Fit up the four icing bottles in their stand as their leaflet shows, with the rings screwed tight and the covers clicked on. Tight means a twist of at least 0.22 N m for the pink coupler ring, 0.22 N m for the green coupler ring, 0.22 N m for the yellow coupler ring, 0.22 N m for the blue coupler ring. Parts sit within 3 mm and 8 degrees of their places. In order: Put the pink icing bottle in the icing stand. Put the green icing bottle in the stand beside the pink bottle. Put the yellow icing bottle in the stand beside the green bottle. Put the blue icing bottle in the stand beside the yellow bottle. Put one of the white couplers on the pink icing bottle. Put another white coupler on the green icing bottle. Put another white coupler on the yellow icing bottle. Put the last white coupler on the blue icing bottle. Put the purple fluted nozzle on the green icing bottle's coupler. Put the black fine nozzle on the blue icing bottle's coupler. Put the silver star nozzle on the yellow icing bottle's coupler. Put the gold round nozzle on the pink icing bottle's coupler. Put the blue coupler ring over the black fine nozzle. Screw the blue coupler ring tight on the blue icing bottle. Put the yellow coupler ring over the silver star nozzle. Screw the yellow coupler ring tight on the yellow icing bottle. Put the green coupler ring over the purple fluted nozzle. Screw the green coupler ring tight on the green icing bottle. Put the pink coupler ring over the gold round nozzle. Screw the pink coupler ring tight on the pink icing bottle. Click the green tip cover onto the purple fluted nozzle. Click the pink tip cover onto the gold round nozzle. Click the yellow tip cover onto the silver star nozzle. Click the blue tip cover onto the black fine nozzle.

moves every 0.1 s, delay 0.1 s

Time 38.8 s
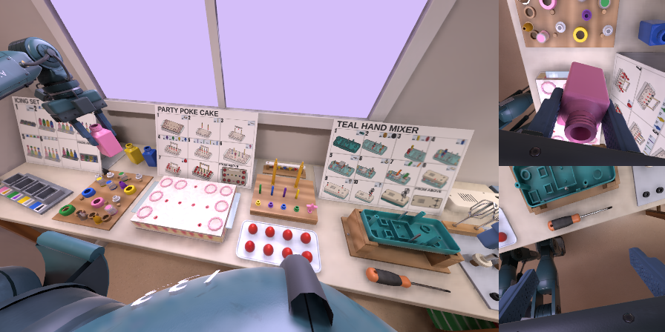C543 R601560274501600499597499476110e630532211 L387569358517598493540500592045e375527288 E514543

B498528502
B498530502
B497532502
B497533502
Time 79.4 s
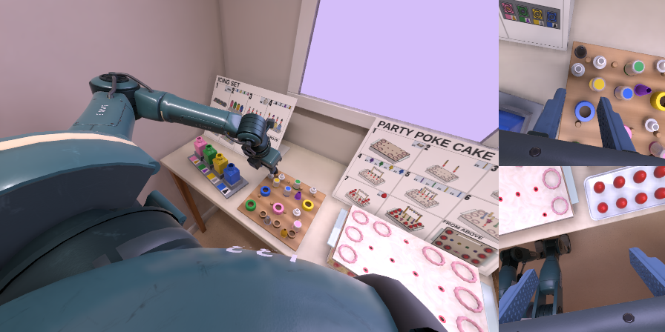C546 R610559229501600499579499438110e612532159 L519604351523594527577500436039e433537345 E538546

L548510492490496508500
L548512492490496508496
L547512491490495507500
L546512491490495507496
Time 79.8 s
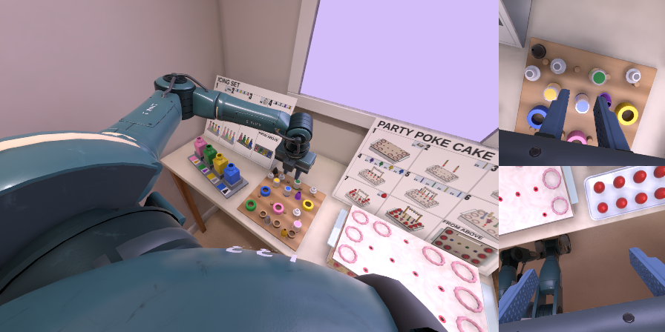C546 R610559229501600499579499438110e612532159 L540609347509599512581500442031e462540348 E538546

L544513492490496506500
L539514493491496505500
L526515496495497503500
L513513499498499502500
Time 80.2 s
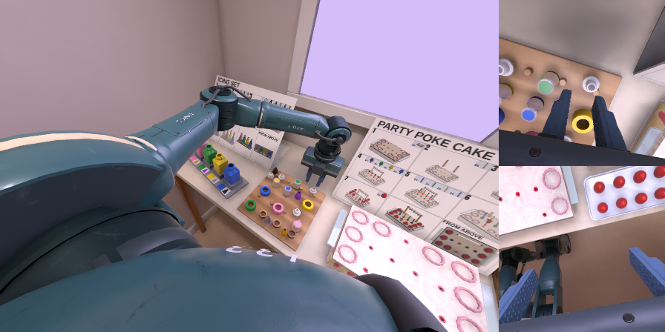C546 R610559229501600499579499438110e612532160 L556615344500600500585500447027e482545343 E538546

L504508500
hold
L500500501500500499500
hold
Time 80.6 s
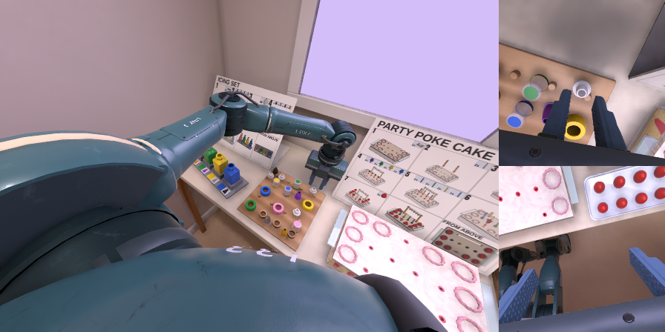C546 R610559229501600499579499438110e612532159 L557617344500600499585500447027e484546342 E538546

L500502500
L500508500
L500513500
L500514500
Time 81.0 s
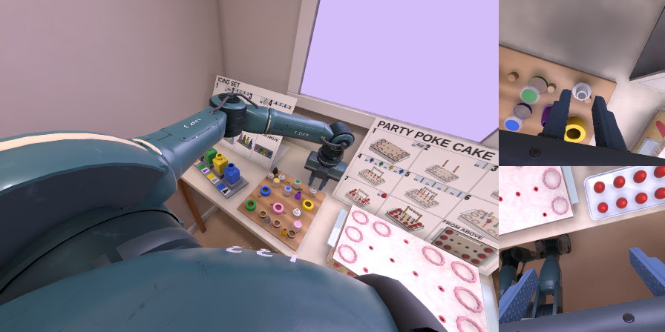C546 R610559229501600499579499438110e612532159 L557620344500600499585499447027e484547342 E538546

L500513500500500499500
L500508500
hold
L500500501
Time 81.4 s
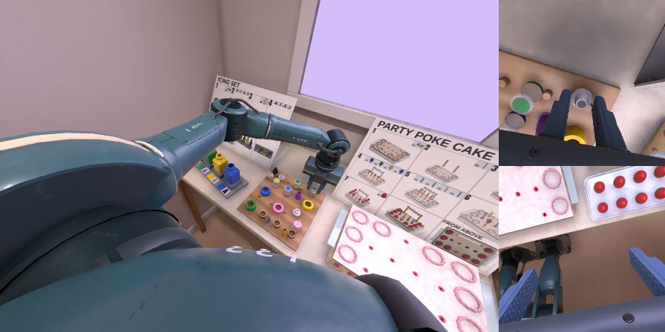C546 R610559229501600499579499438110e612532159 L557624344501600499585499447027e484549341 E538546

L500500501500500500483
L500500500
hold
hold
L500498500
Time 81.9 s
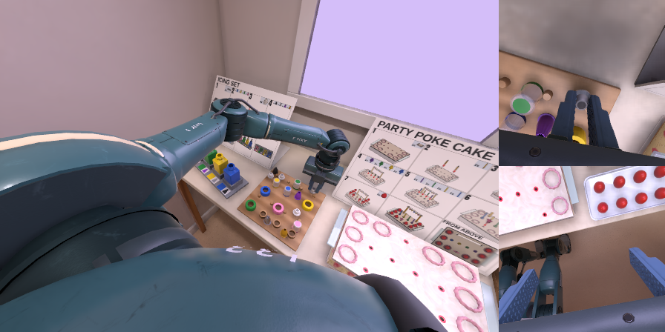C546 R610559229501600499579499438110e612532159 L557624344501600499585499447015e484549341 E538546

L500490500
L497481502
L486475506500499500500
L474473511500497500500
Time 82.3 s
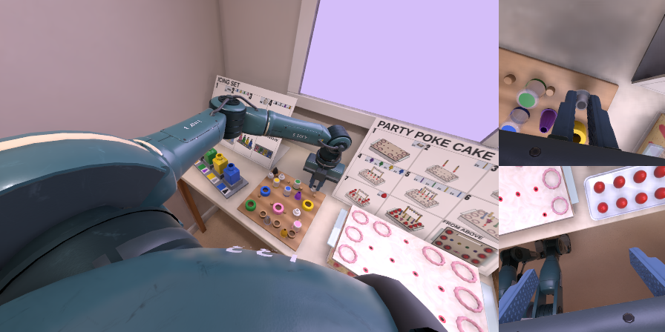C546 R610559229501600499579499438110e612532159 L556618344501600499585499447015e480545343 E538546

L462479517499496500500
L455486521499496501500e456488510
L453490521500496501500e455490507
L453490521500496500500e454492504
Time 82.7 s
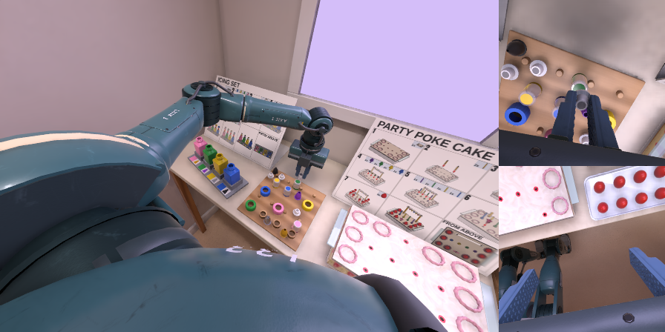C546 R610560229501600499579499438110e612532159 L539610352501600499588499452015e462541348 E538546

L453491521499496501500e455492501
L453490520500496501500
L453490520500496501500
L451490522500495500500
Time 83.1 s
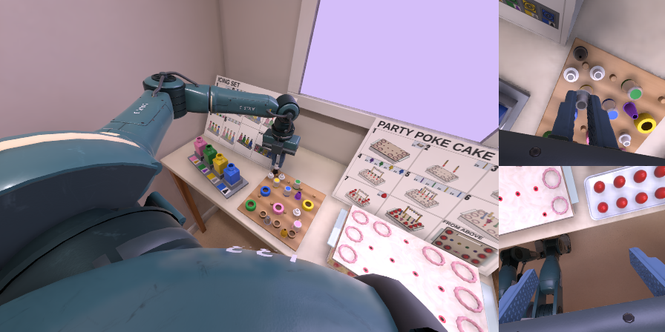C546 R610559229501600499579499438110e612532159 L518605361501600499590499457015e442537347 E538546

L451491522500496500500
L452490521500496500500
L453489520500496501500
L453489520500496501500
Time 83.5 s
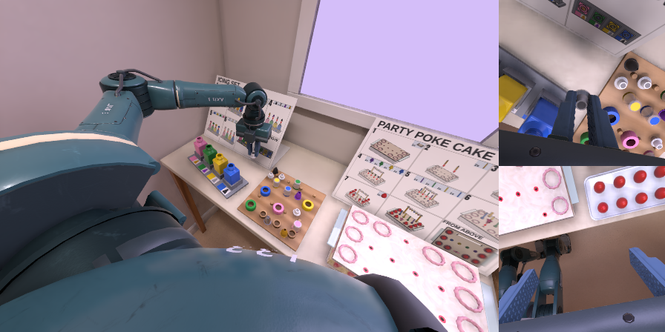C546 R610559229501600499579499438110e612532159 L496601371501600499593498464015e424536342 E538546

L452490521500495500500
L452490522500495500500
L452490523500496501500
L453491522500496501500
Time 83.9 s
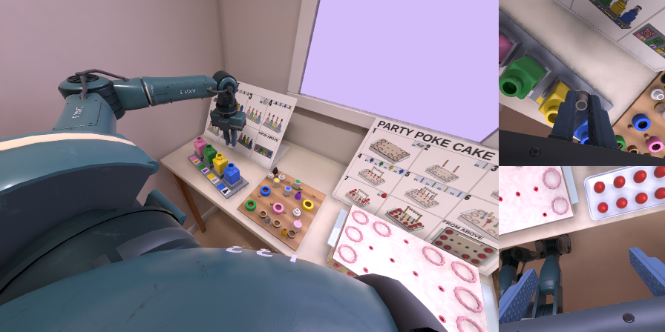C546 R610559229501600499579499438110e612532159 L475596380501600499595499470015e413535335 E538546

L453491521500496500500
L455491520500496500500
L456492520500496500500
L460495518500496501500
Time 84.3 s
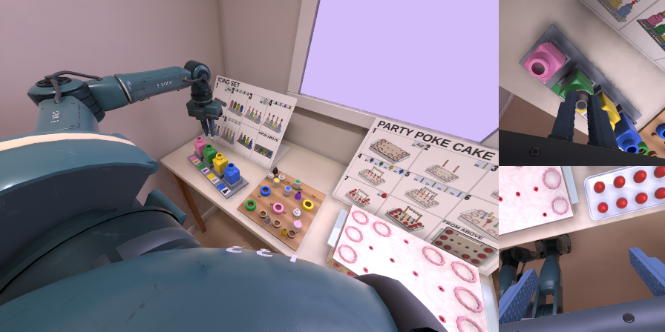C546 R610559229501600499579499438110e612532159 L454592389501600498597498476015e406534330 E538546

L474504512
L488512506
L496515502501499500500
L499513500
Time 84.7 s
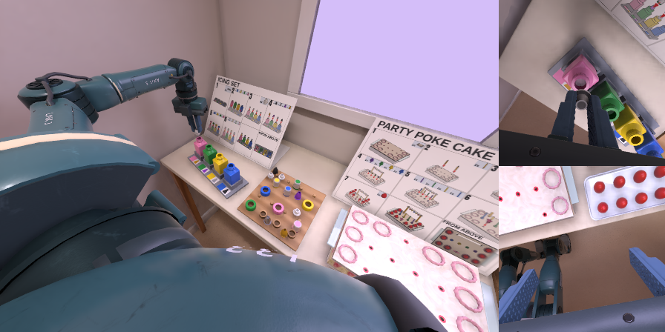C546 R610559229501600499579499438110e612532159 L444595394501600498598499479015e405535329 E538546

L500506500500500500500
hold
L501500500
hold
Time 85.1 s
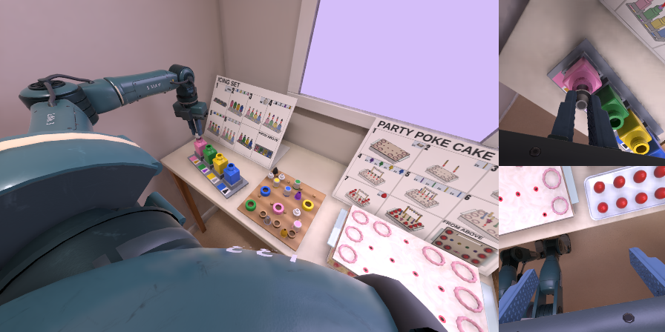C546 R610559229501600499579499438110e612532159 L444597394501600499598499479015e405535330 E538546

L500501501500498500500
L500502503500493500500
L501502504500487500500
L501503503500484500500
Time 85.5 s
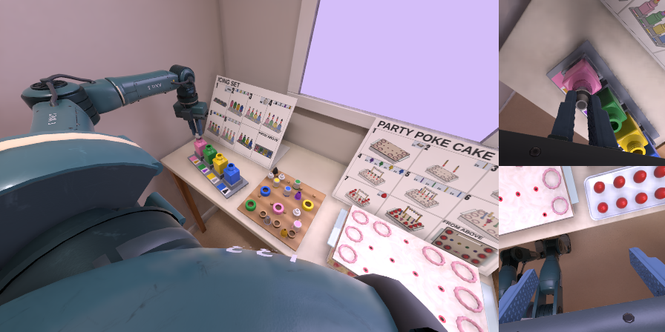C546 R610559229501600499579499438110e612532159 L444598395501600499599499490015e406536330 E538546

L500504501500483500500
L500505500500482500500
Re500500501 L500505500500482500500e500497500
L500505501500488500500
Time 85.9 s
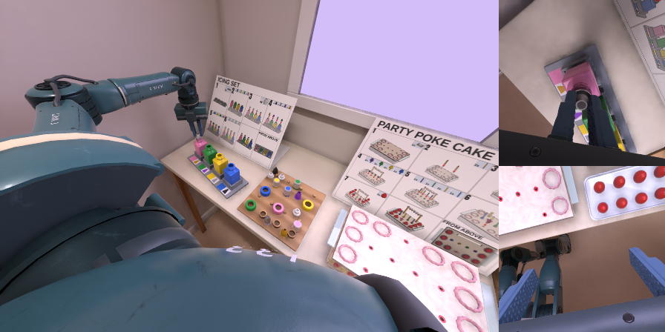C546 R610559229501600499579499438110e612532160 L444600395501600499599499517015e406535331 E538546

L500504501
L500505500
L500505500
L500500500
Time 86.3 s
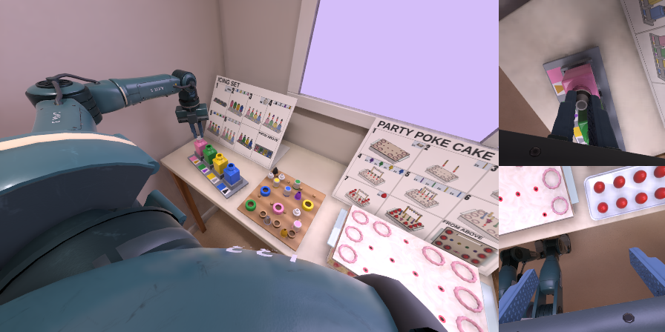C546 R610559229501600499579499438110e612532160 L444601395501600499598499521015e407535331 E538546

hold
hold
hold
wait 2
L500500500500500500514
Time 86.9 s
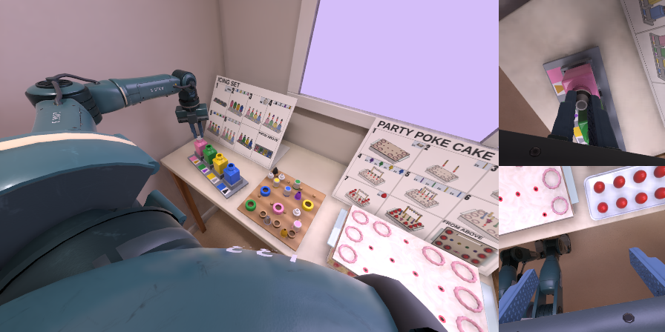C546 R610559229501600499579499438110e612532160 L444601395501600499598499520015e407535331 E538546

hold
hold
hold
hold
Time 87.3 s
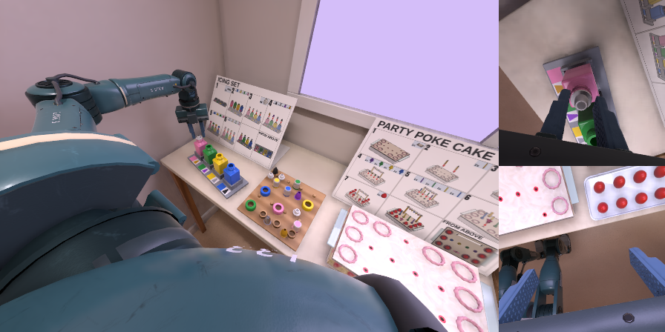C546 R610559229501600499579499438110e612532159 L444601395501600499598499520029e407535331 E538546

L500493500
L502484499
L513484489
L528489477500500500503
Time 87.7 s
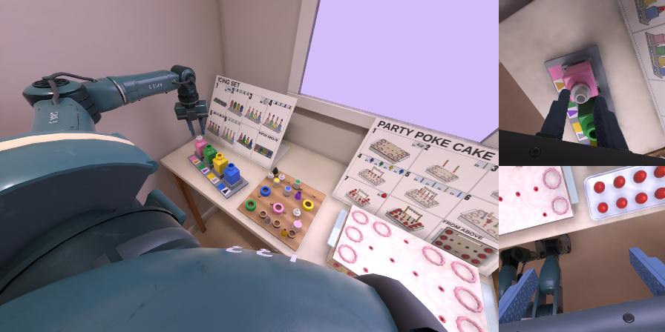C546 R610559229501600499579499438110e612532159 L447596393501600499598499520029e406535330 E538546

L538495470
L542499468500500500495
L543502467
L544503465
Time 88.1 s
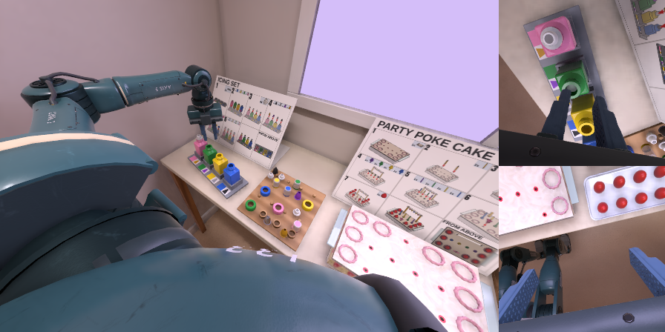C546 R610559229501600499579499438110e612532160 L464595379501600500598499520027e407535331 E538546

L543503465
L542503467e516499513
L541505468e520498514
L543506467e524499515
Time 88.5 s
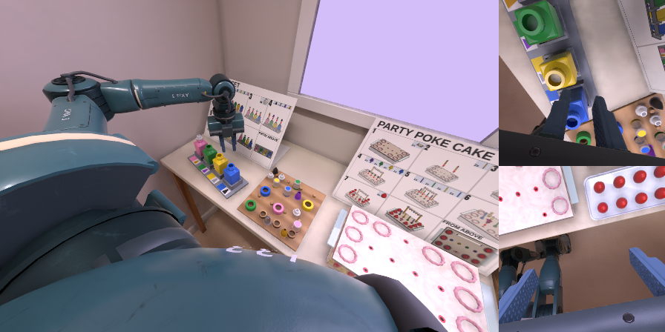C546 R610559229501600499579499438110e612532159 L483597364501600499598499520027e414535336 E538546

L543508466
L543510465
L542511466
L541512466
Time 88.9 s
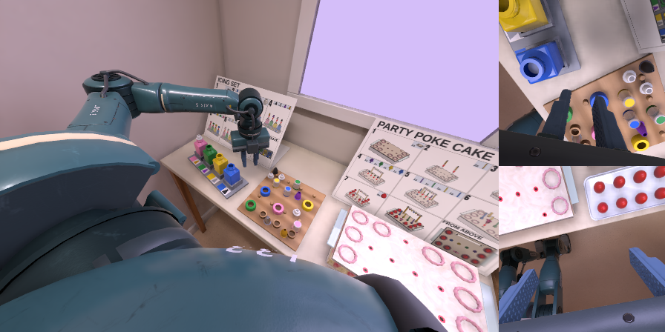C546 R610559229501600499579499438110e612532159 L502601349501600499598499520027e428537343 E538546

L540513467e541505512
L540514468e543505510
L541515469
L541516469500500500500
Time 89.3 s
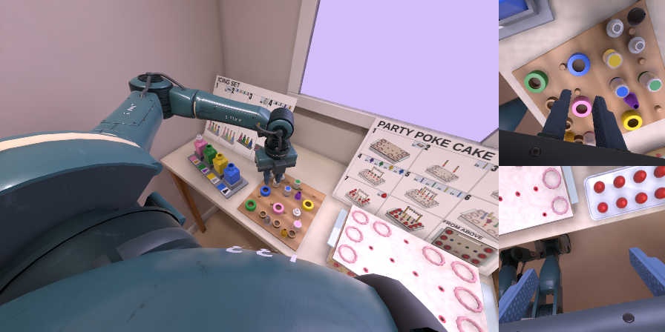C546 R610559229501600499579499438110e612532160 L520607335501600499598499520027e447539348 E538546

L540516469
L537517471
L527516479
L515515488
